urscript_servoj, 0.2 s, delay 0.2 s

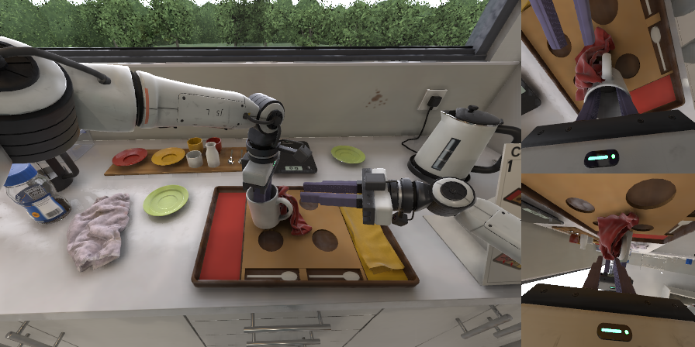R joints 27 60 -33 108 122 -41 119, 502 -135 123, 38 88 -27, -92 39 0, 26. L joints 109 -4 -121 65 -57 71 126, 513 -30 58, -1 -1 -100, -93 36 0, 36. Torso joints 335. Base. Head -3 39. Camera 156 -5 466, 78 -4 -63, -5 -100 0
servoj([0.4774, 1.0537, -0.5779, 1.8804, 2.1325, -0.7133, 2.0742]) # right
rq_move(203) # right
servoj([1.9056, -0.0625, -2.1156, 1.1281, -0.9910, 1.2462, 2.2018]) # left
rq_move(182) # left
set_torso([0.335])
set_base([0.000, 0.000, 0.0000])
set_head([-0.0531, 0.6801])

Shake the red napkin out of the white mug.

servoj([0.3439, 1.2663, -0.6543, 2.1578, 1.9412, -0.3462, 2.3147]) # right
rq_move(191) # right
servoj([1.8970, -0.0582, -2.0991, 1.1253, -1.0137, 1.2544, 2.0714]) # left
rq_move(116) # left
set_base([0.000, 0.000, 0.0004])
